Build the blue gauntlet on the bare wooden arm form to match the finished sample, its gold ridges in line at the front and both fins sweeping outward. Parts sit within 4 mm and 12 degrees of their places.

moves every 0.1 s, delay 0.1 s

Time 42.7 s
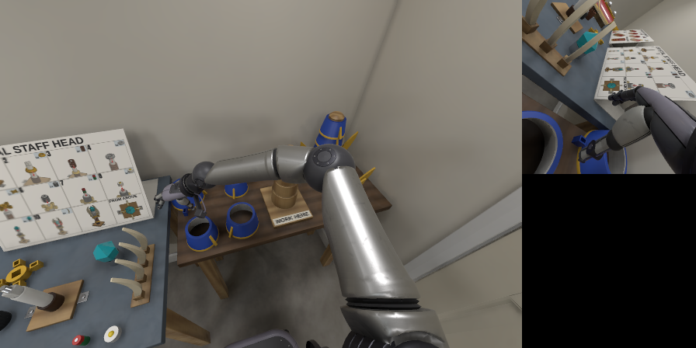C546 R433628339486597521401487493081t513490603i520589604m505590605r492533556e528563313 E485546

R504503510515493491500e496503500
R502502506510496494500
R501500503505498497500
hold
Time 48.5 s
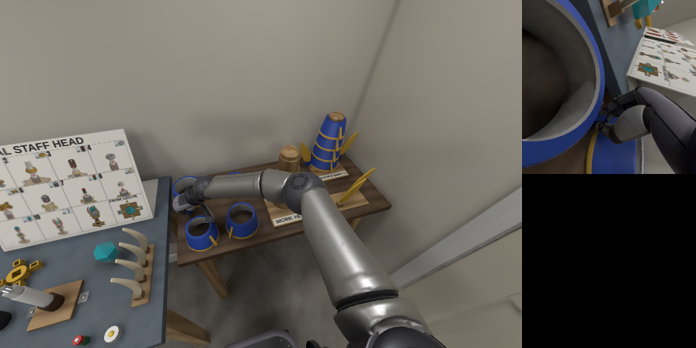C546 R433649350493593537402500482006t513528604i520547605m505547605r492536547e522580313 E485546

R505494501
R504494500
R503495500
R502496500
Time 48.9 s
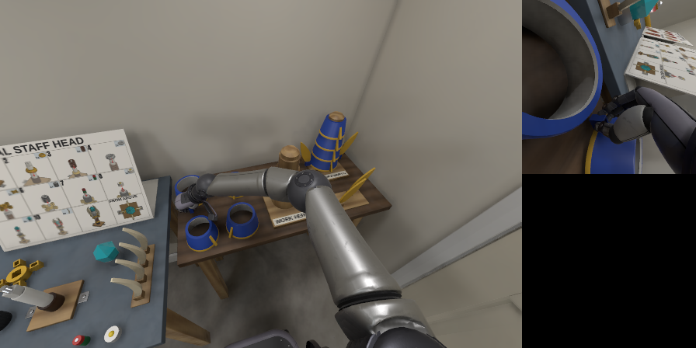C546 R435647350493593537402500482006t513528604i520547605m505547605r492536547e524579314 E485546

R501497500
hold
hold
hold
R500496499
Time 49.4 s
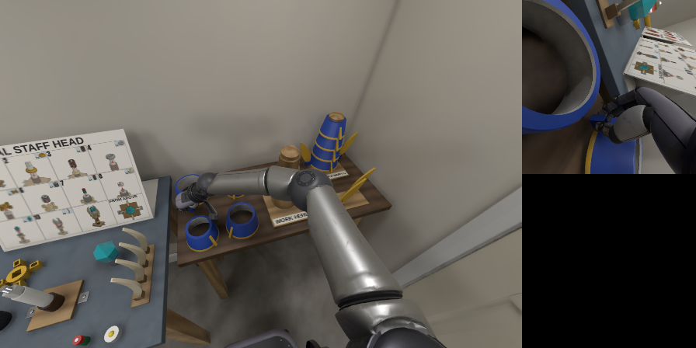C546 R435647350493593537402500482006t513528604i520547605m505547605r492536547e524578314 E485546

R501493499501500501500
R503489498502500501500
R504486498502499502500
R504483498503500502500
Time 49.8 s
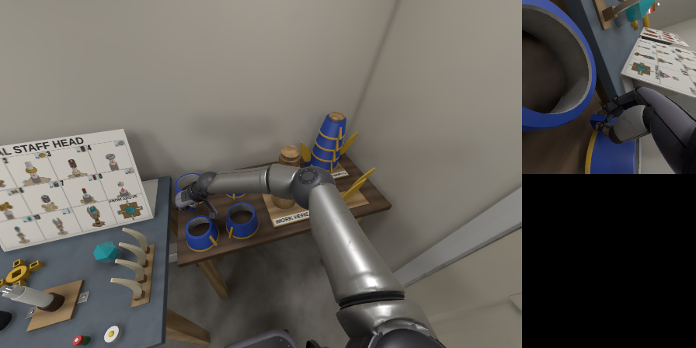C546 R436644350492592538402499481006t513528604i520547605m505547605r492536547e526576314 E485546

R504481498503500502500
R504481498503500502500
R504481498503500502500
R504483499503500502500
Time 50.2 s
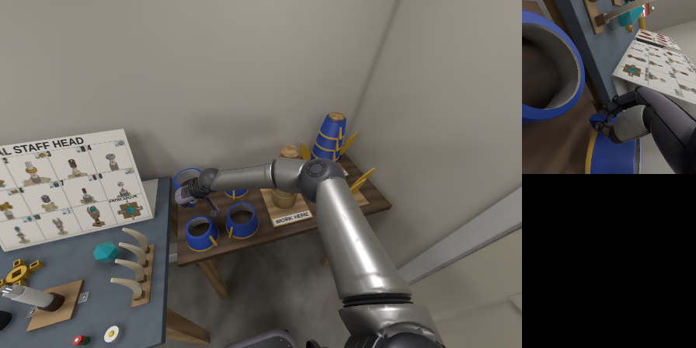C546 R437638350489590541402497481006t513528604i520547605m505547605r492536547e529570314 E485546

R503486498
R502490498502500501500
R502492499
R501495499
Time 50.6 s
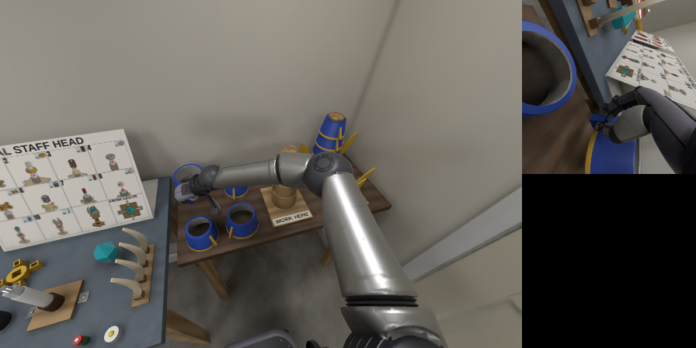C546 R438634350488589543402496481006t513528604i520547605m505547605r492536547e531567314 E485546

hold
hold
hold
R500492498500502501500t507538477m498481488
R501484497500504501500e502486498
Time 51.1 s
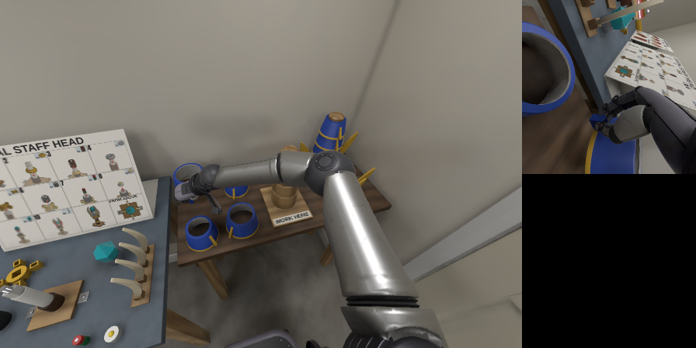C546 R438633350488589543402496481006t513528604i520547605m505547605r492536547e531566314 E485546

R502474497501507500500
R504468496500510500500e503473495
R505462496500512500500
R506458496500514500500
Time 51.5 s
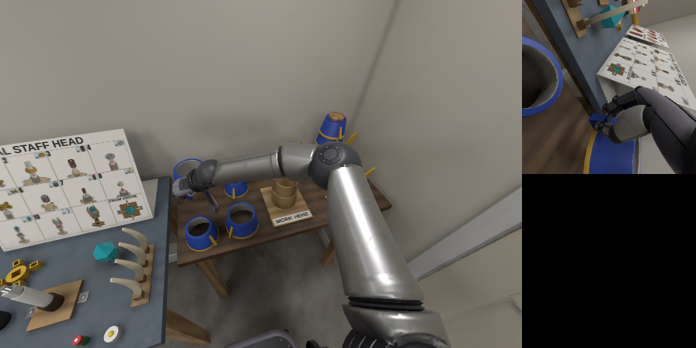C546 R440624349491589544401495490006t513528604i520547605m506547605r492536547e532557312 E485546

R508457496501516500500e506469491
R509458496501517500500
R510460497500517500500
R511462497500517500500
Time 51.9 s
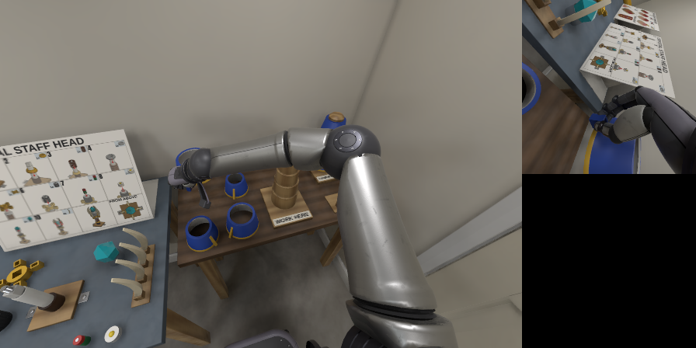C546 R443611348500589546401495509006t514528604i520547605m506547605r492536547e534547309 E485546

R513463498500517499500
R515464498500517499500
R518466499500517500500e509481488
R519468500500517500500
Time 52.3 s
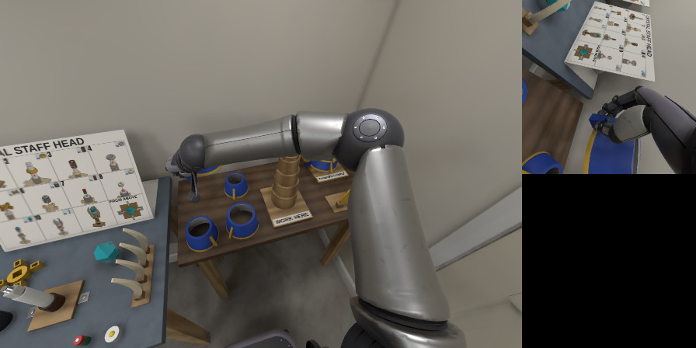C546 R448598347509589544405495529006t514528604i520547605m506547605r492536547e537539305 E485546

R521471501500517500500
R521473501500517499500
R521477502500517499500
R522480502500517499500
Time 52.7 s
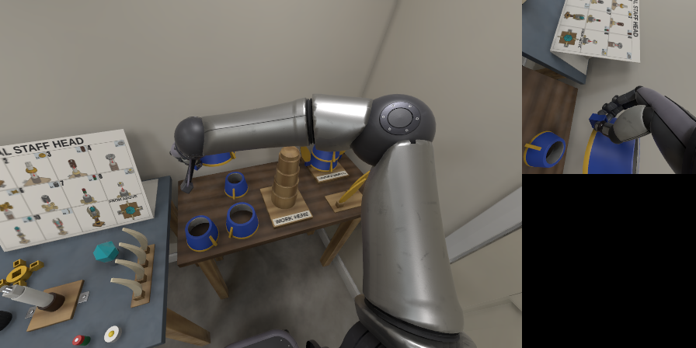C546 R455588348518589541413495548006t514528604i520547605m506547605r492536547e539533300 E485546

R523484503501517500500e507491493
R524488504501517500500
R525490505500517500500
R525491506500517499500
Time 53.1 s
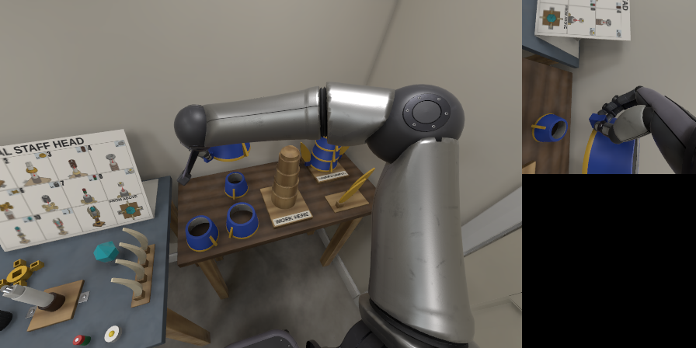C546 R464583349526589537424495565006t514528604i520547605m506547605r492536547e542530298 E485546

R527492507500517499500
R528493508500517499500
R530493508500517500500
R532494508501517500500e511499496
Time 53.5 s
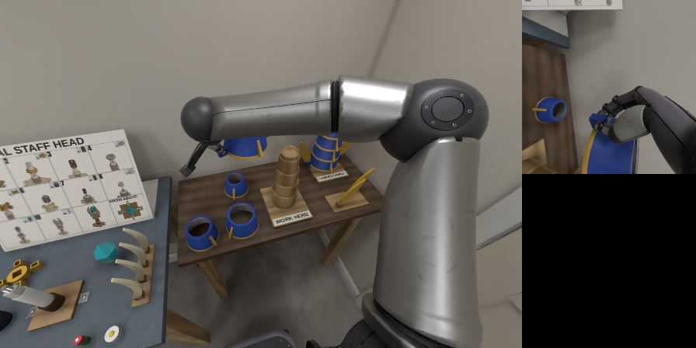C546 R474580352533589530440496580006t514528604i520547605m506547605r492536547e545528296 E485546

R533495508501517500500
R534497509500517499500
R534500508500516499500
R534502507500515499500
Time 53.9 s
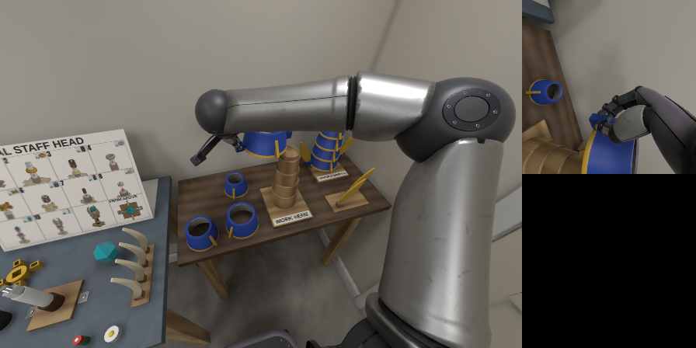C546 R486579355539589523457495590006t514528604i520547605m506547605r492536547e548528294 E485546

R531505506500513500500
R528507505500510500500e513504500
R521507504500508500500
R515505502500505499500
